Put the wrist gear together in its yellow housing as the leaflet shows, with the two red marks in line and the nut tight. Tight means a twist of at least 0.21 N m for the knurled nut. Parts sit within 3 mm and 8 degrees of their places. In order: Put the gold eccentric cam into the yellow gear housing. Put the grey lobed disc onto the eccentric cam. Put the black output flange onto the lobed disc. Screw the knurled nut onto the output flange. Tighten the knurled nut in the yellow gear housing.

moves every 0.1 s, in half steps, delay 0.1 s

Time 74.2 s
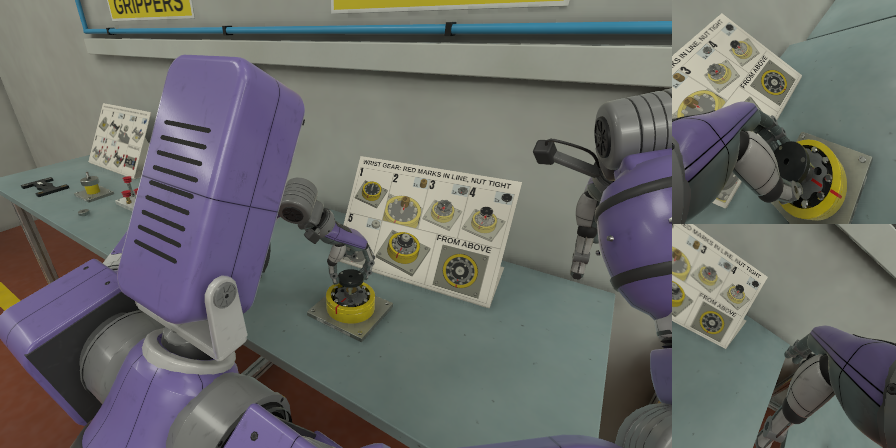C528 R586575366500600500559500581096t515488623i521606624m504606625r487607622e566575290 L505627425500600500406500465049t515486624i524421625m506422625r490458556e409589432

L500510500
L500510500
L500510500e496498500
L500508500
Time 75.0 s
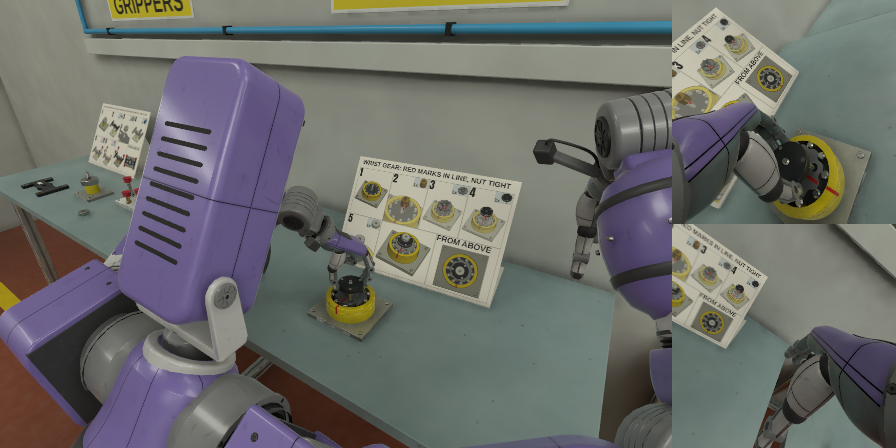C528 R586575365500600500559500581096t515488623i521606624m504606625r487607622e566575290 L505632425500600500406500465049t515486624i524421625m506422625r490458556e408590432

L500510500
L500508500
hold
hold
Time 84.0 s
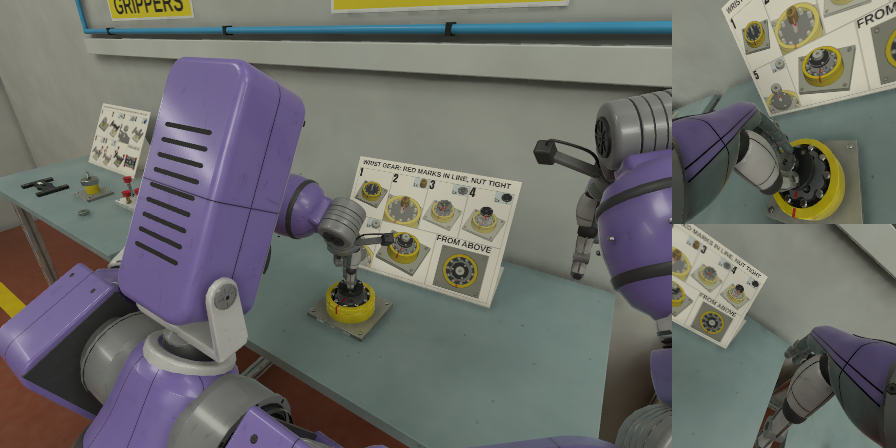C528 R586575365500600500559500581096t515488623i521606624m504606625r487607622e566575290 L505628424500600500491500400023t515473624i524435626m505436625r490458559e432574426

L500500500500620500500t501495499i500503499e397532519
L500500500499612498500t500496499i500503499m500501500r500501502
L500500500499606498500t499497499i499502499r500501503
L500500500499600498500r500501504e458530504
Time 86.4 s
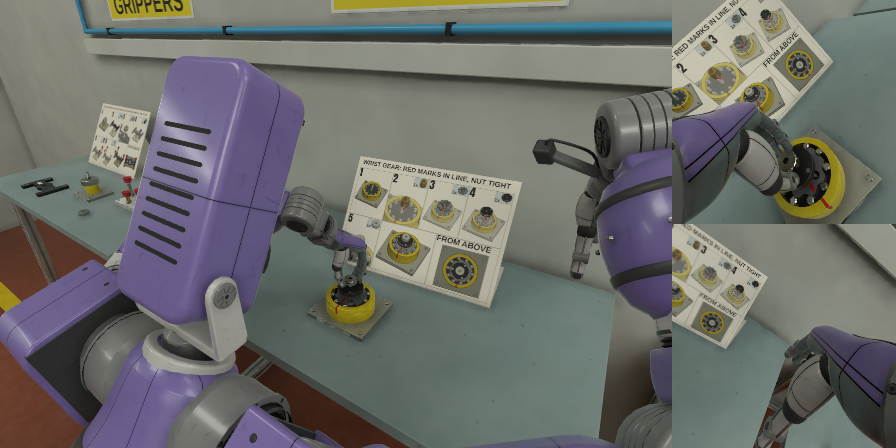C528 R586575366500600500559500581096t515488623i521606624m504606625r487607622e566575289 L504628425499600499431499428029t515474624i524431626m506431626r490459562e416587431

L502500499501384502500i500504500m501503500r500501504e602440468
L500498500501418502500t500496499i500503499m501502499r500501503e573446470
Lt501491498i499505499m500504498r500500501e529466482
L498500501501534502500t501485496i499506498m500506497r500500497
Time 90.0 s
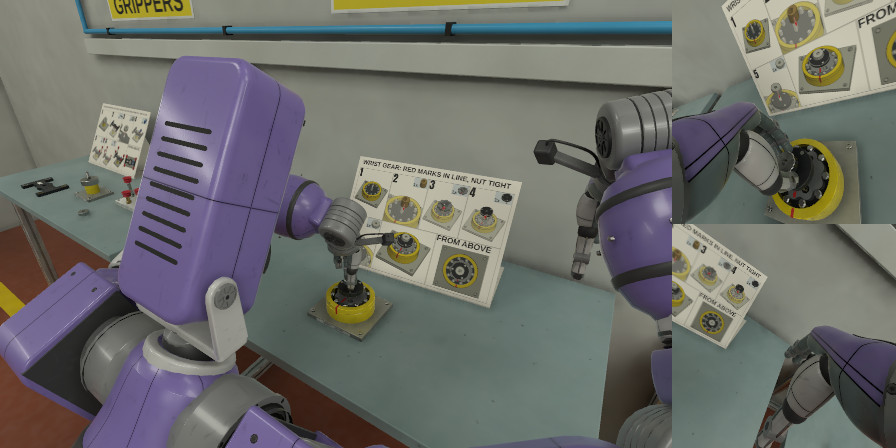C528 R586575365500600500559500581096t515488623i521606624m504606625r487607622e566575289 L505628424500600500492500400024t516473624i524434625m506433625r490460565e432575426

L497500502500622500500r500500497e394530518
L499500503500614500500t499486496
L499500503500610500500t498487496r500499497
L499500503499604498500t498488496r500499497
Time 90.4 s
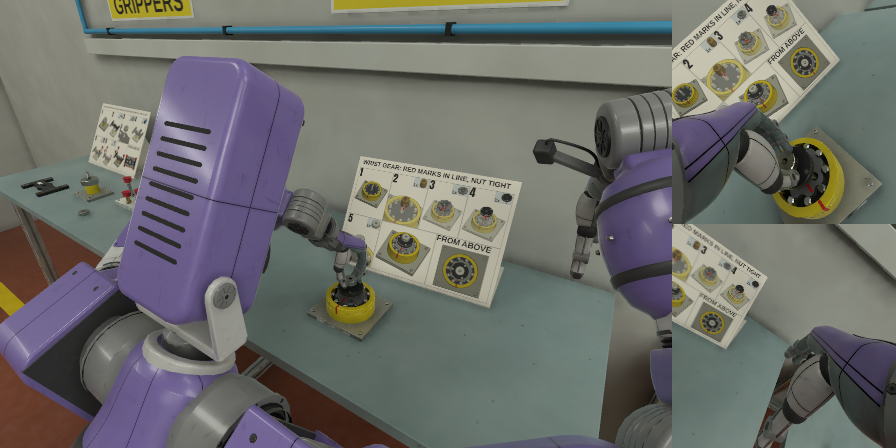C528 R586574365500600500559500581096t515488623i521606624m504606625r487607622e566575289 L505629424499600500421499439023t517472624i523434625m507434625r490460560e412581430

L499500503499600498500t498489496e479532504
L500498504499600498500t498489497r500499498
L502498503499604498500t498488497e531558509
L502500503499610498500t498486496i500507498m499506498r500499499
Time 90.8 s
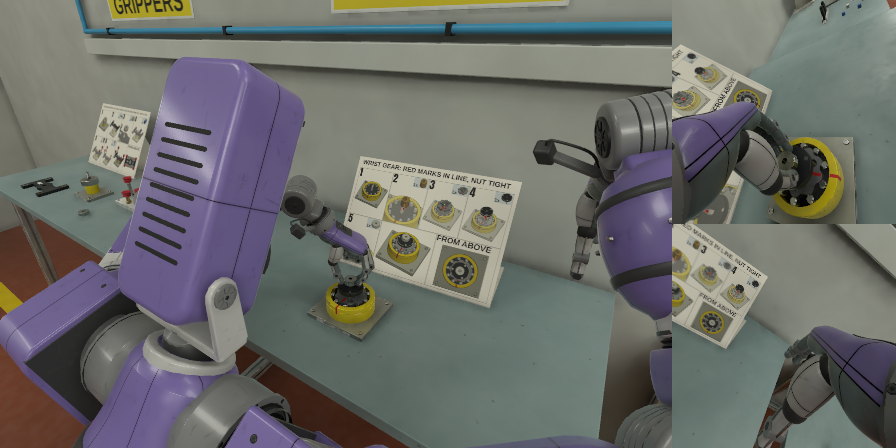C528 R586575365500600500559500581096t515488623i521606624m504606625r487607622e566575290 L505629424499600500400499508023t516472624i523434625m507433625r490458557e407588431

L499500503499614498500t498484496i500508498m499508498r500499499
L501500502499620498500t498487497i499507498m500507498
L503498501497588499500t500495499i499503499m500503499
L502498499498542501500t501501500i499500500m501500500r500501501
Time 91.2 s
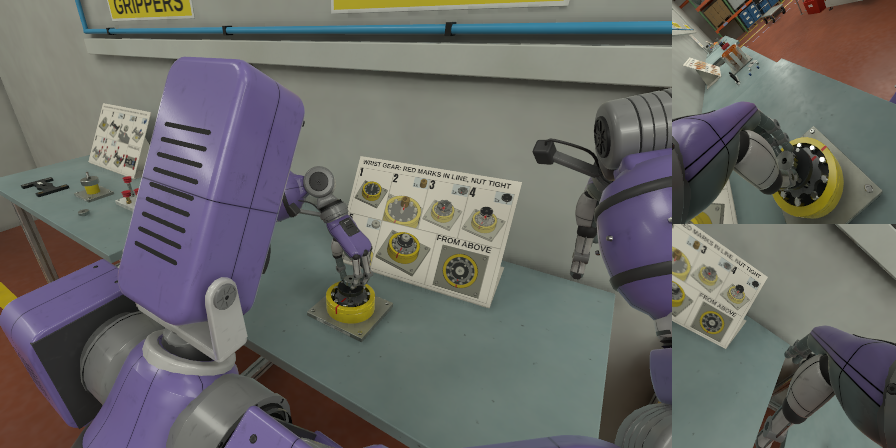C528 R586575365500600500559500581096t515488623i521606624m504606625r487607622e566575290 L504629425500600501438500579023t515471624i524434625m506433625r490457556e423597432

L500498500500516500500t500501500i500498500m500499500
Lt500501500m500499500
L500500500i500499500
hold
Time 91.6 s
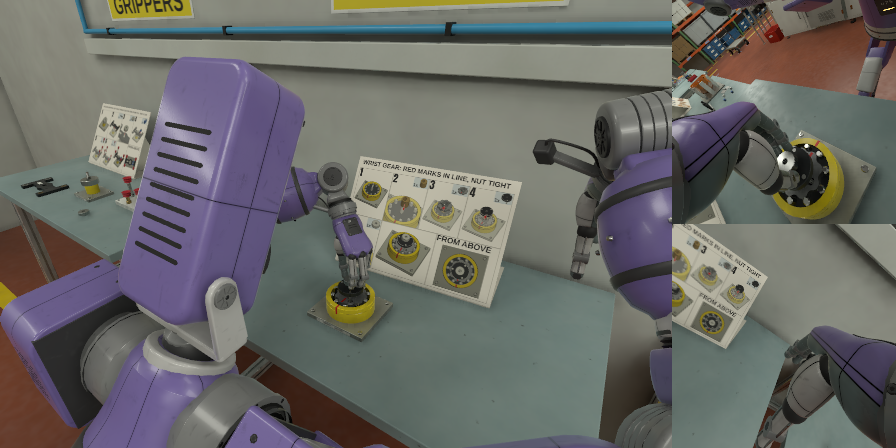C528 R586575366500600500559500581096t515488623i521606624m504606625r487607622e566575290 L505628425500600500454500589027t517473624i524432625m506432625r490458557e428597431

L500500500500496500500
L502500499500460500500t499500499e459492506
L502502499500412500500
L500500500500392500500
L499498498499392498500
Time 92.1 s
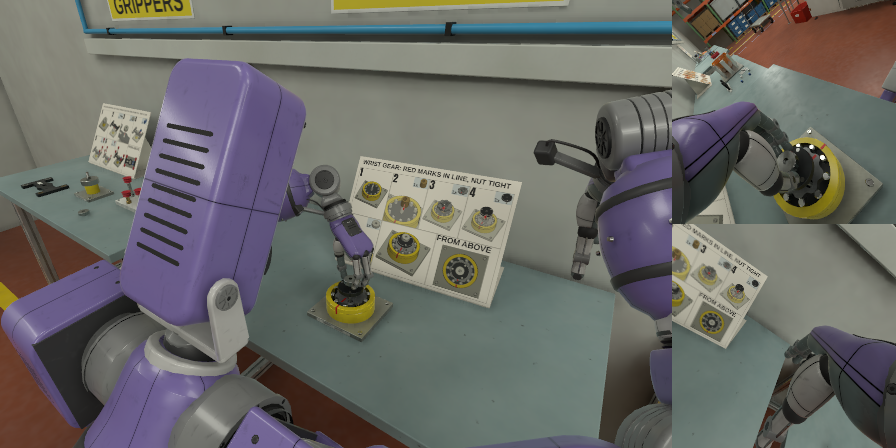C528 R586575366500600500559500581096t515488623i521606624m504606625r487607622e566575290 L505629425499600500429499570028t516474624i524431625m506432625r490458557e420596432

L501500497501394497500
L501500497501396497500e464464494
L500498500499398498500t501499500
L500498500499400498500e516482500
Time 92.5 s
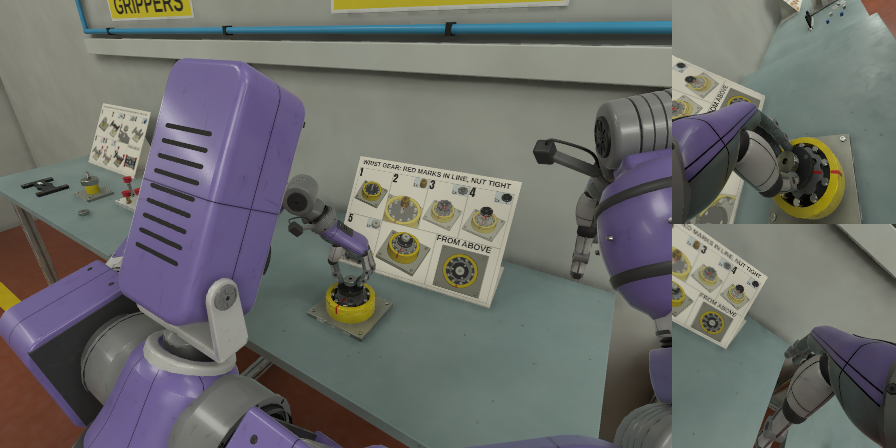C528 R586574366500600500559500581096t515488623i521606624m504606625r487607622e566575290 L505629425499600500400499499028t515474624i524431625m506432625r490458557e408591432

L502500499500396500500
L502500499500388500500
L500498500501384502500e588466491
L500500500501378502500e602458482
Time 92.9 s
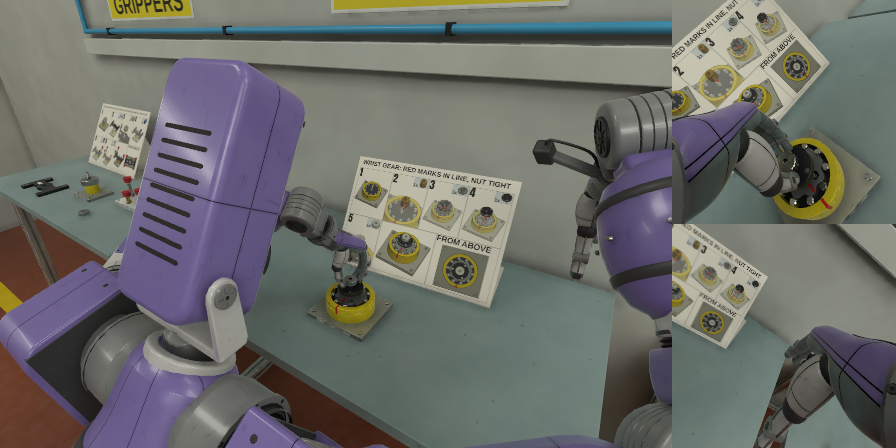C528 R586575366500600500559500581096t515488623i521606624m504606625r487607622e566575290 L505629424500600499428499430028t516474624i524431625m506432625r490458557e415587431

L501500502501380502500t499502501i500501500m500502500r500502507e607440468
L500500500502414503500t499500501m500501500r500502509e575444468
L500498500504460502500t500494499i500503499m500503499r500501507
L498500501501526502500t501486497i499507499m500506498r500499500e478488502
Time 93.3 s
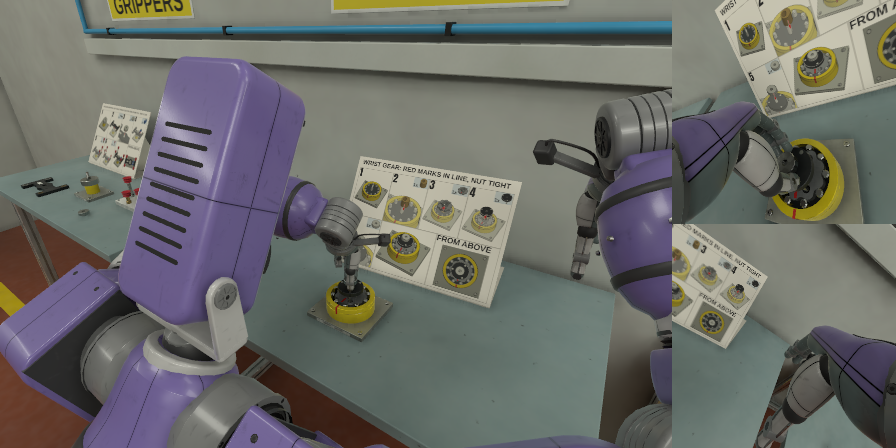C528 R586575365500600500559500581096t515488623i521606624m504606625r487607622e566575290 L505629425501600499499499400029t515476625i524432625m506433625r490460562e434576426

L498500501500584500500t501482495i499509498m500509497r500500497
L498498501500614500500r500500497e399518522
L498500501500624500500r500500497
L498498501500618500500r500500497
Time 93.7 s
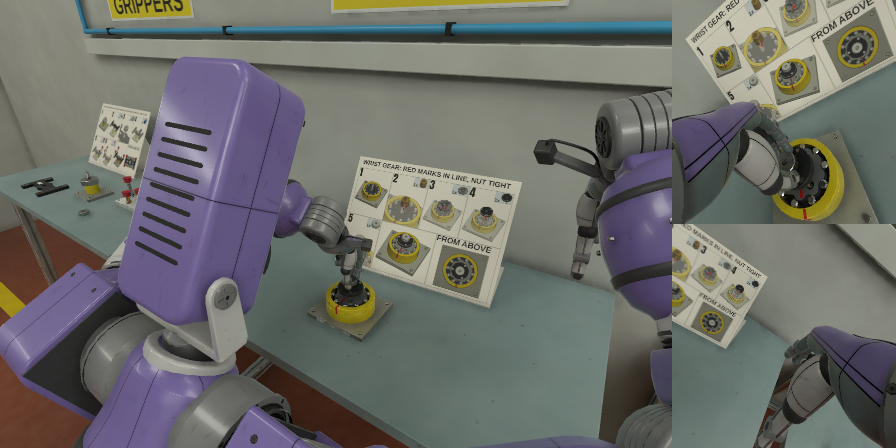C528 R586575365500600500559500581096t515488623i521606624m504606625r487607622e566575290 L505629424500600500455500411023t517473624i523435625m507435625r490460562e422577428

L498498501500608500500t499484496e431532507
L501498502499602498500t498485496r500499497
L501498502499598498500t498486496m499507498
L501498502499598498500t498488497i499505499m499506498r500499498
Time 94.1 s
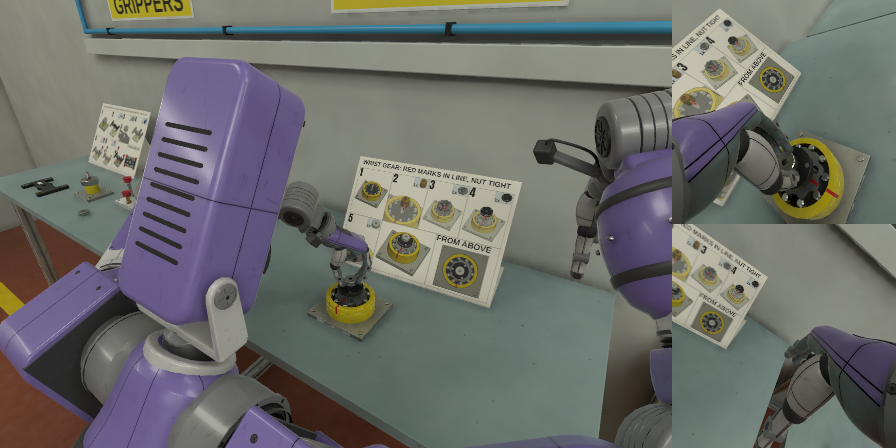C528 R586575365500600500559500581096t515488623i521606624m504606625r487607622e566575290 L505629424499600500404499471023t517472624i524435625m507435625r490459559e408584431

L501498502499604498500t499489497r500499498e527558509
L502498503499610498500t498491498i500504499m500505499
L502500503499614498500t498491498m500504499r500499499
L503498501499618498500t498493498i500503499
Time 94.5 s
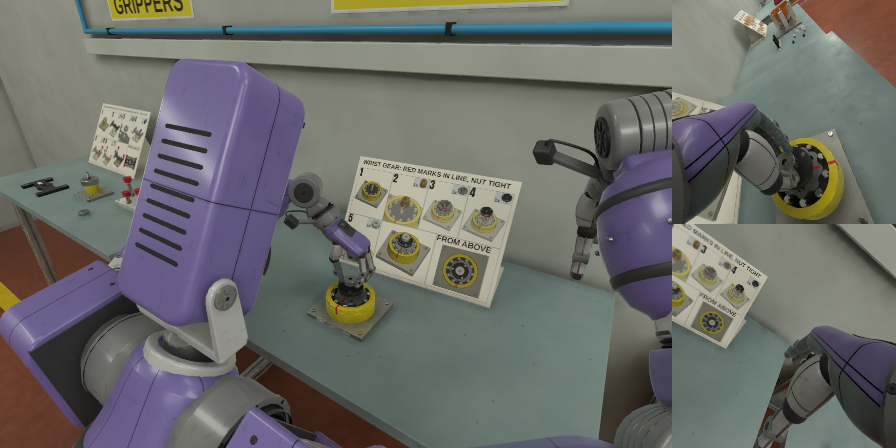C528 R586575365500600500559500581096t515488623i521606624m504606625r487607622e566575290 L505629424499600500410499544023t517473624i523434625m506435625r490458556e413594432

L503498501499592498500t499497499i499502499m500502499
L503498501500546500500t500500499i499500500m500500499
L500500500500482500500t500501500i499499500m500499500
L500500500500420500500t500502500i500499500m500498500e425490508
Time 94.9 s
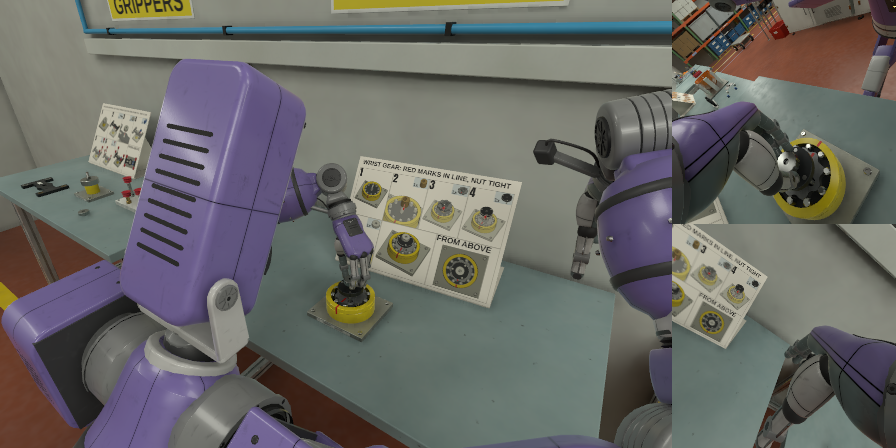C528 R586575366500600500559500581096t515488623i521606624m504606625r487607622e566575290 L505629425500600500452500588025t516474624i524433625m506435625r490457556e428597431

L497500499500392500500i500499500m500498500
L497498499500390500500i500499500m500498500
L499500498499394498500
L502500499501396497500e459462495
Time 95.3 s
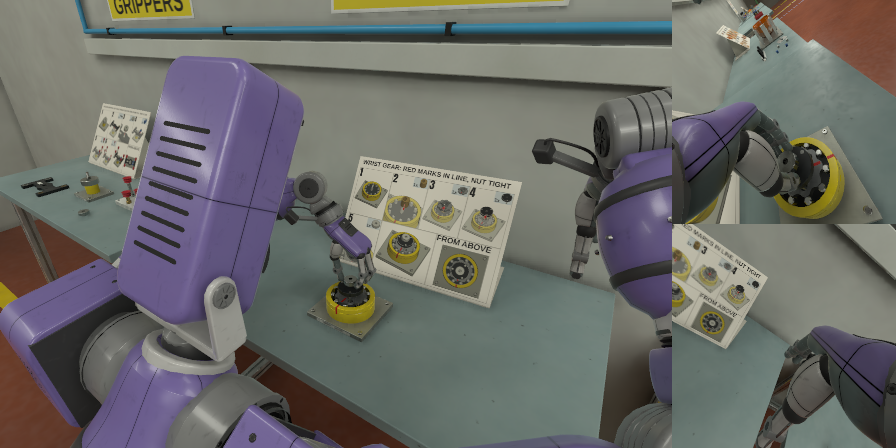C528 R586574365500600500559500581096t515488623i521606624m504606625r487607622e566575290 L505629425499600501408498539028t516476624i523432625m506432625r490457556e412594432

L499500498499398498500r500502504
L499498498499398498500t499500500m500499500r500502506e512484500
L502500499499396498500r500502506
L503500501500390500500r500501505
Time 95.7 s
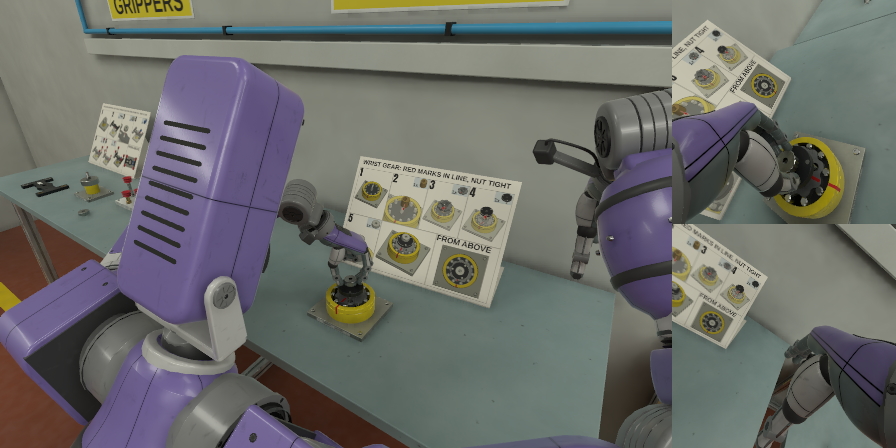C528 R586575365500600500559500581096t515488623i521606624m504606625r487607622e566575289 L505629424499600500406499465029t516476624i523432625m506432625r490459559e408588431

L501498502501382502500r500500504e586464492
L500500500501378502500e602458482
L500500500501378502500i500501500m500501500r500500502e608446469
L500500500501408502500t500499500e582450469
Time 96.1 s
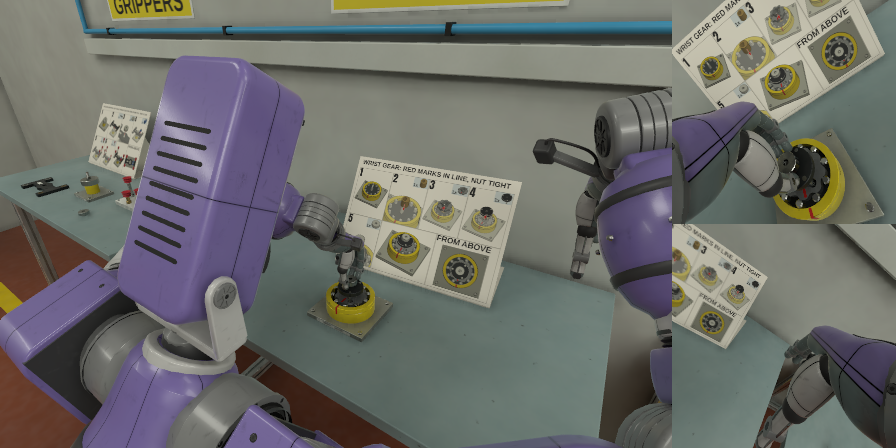C528 R586575365500600500559500581096t515488623i521606624m504606625r487607622e566575290 L505629425500600499463499407030t515476624i523432625m506431625r490460565e424582430

L500496500503458501500t500494499i500503499m500503499r500500499
L497500499501520502500t501487498i500505499m500505499r500500497
L498502501499580503500t501483496i499507498m500507498e433508517
L498500501499612503500r500500497
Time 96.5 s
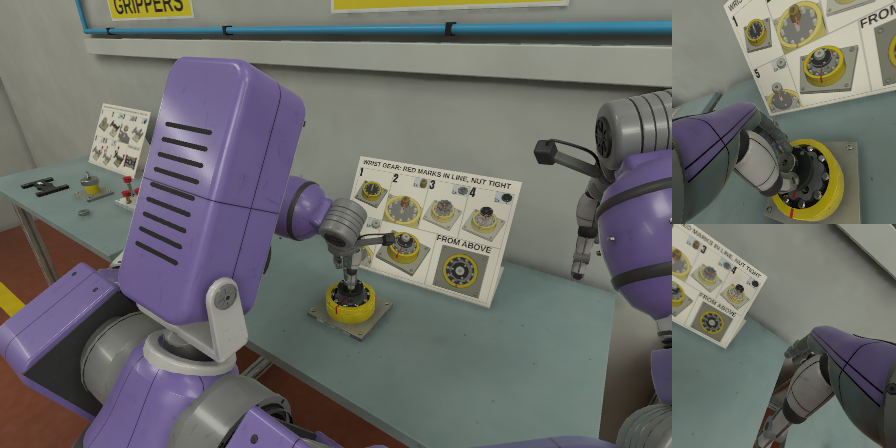C528 R586575365500600500559500581096t515488623i521606624m504606625r487607622e566575290 L505629424501600500495500400025t515474624i523434625m506434624r490460564e433576426

L498500501500620500500t500484495i499507498m500506498r500500497e397528519
L499500503499618498500
L499500503499614498500t499485496r500500497
L501500502499606498500r500499497e451532504
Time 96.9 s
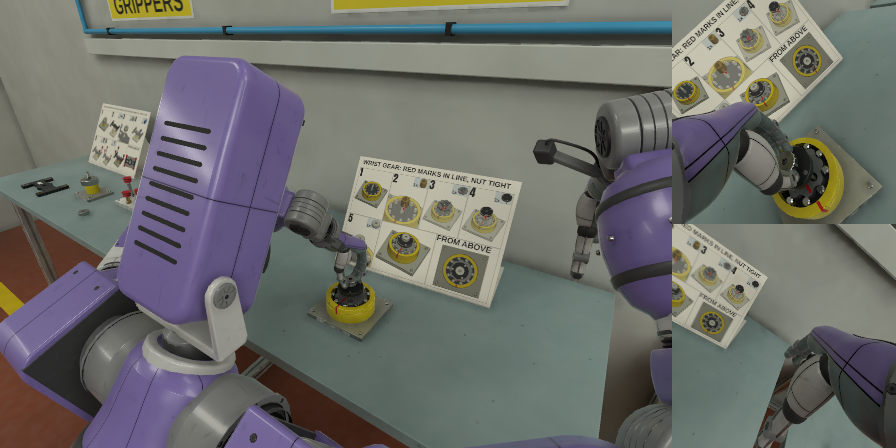C528 R586574365500600500559500581096t515488623i521606624m504606625r487607622e566575289 L505629424499600500422499437022t517472624i523435625m506435624r490460561e413581430

L501500502499602498500
L501498502499600498500
L502498503499602498500r500499498e531562509
L504500502499606498500e556568508
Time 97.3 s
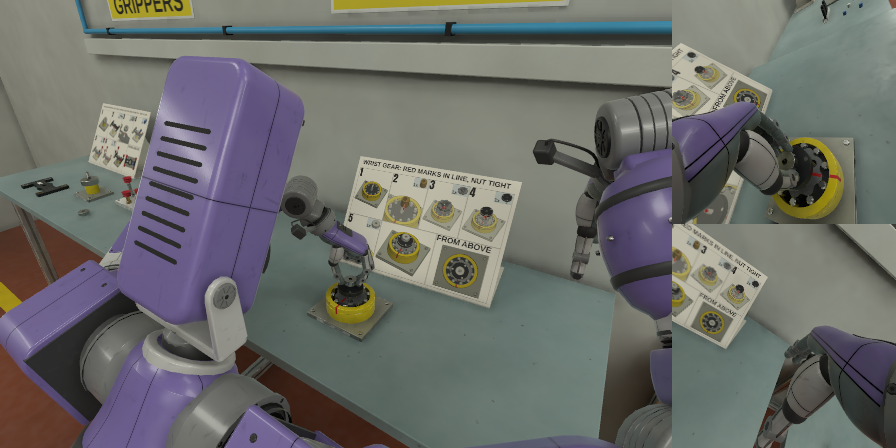C528 R586575365500600500559500581096t515488623i521606624m504606625r487607622e566575289 L505629424499600500400499507022t517472624i523435625m506435624r490459558e408588431

L503500501499614498500
L503500501499620498500t498487497i499506499r500499499
L503498501499592498500t499494499i500503500m500502500
L503498501497546499500t500501500i500500499m500499500r500500501
